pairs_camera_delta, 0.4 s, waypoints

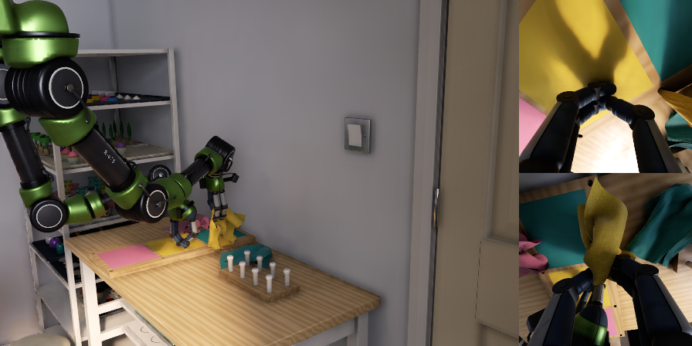R -137 138 1663, 8 97 24, 48 18 -86, 0, tips 0 -6 145, 12 6 146, -12 5 147. L -243 234 1670, 3 98 21, 99 0 -16, 0, tips 0 -8 136, 12 6 138, -12 5 138. Base. Camera 1383, -3 -98 -21

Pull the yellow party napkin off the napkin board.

R: position x=-1 y=-4 z=-1 rotation rx=+0.0 ry=+0.0 rz=+0.0 thumb thumb_x=+0 thumb_y=+32 thumb_z=-23 index index_x=+0 index_y=-25 index_z=-15 middle middle_x=+0 middle_y=-26 middle_z=-16 | L: position x=-4 y=+18 z=+5 rotation rx=-0.2 ry=-0.2 rz=+0.8 thumb thumb_x=+0 thumb_y=-13 thumb_z=-8 index index_x=+0 index_y=+11 index_z=-4 middle middle_x=+0 middle_y=+11 middle_z=-4 | base forward=+0 left=+0 turn_left=+0.0
